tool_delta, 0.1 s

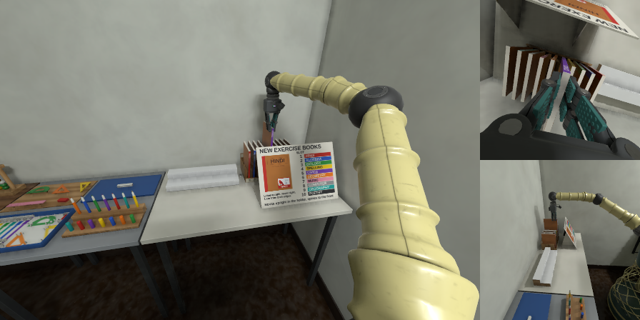R 168 281 903, 2 100 0, -98 2 -18, 11. Base. Head -29 28. Camera 607, 0 47 88, 100 0 0

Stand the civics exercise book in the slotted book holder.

R500500506500500500489 B500500500
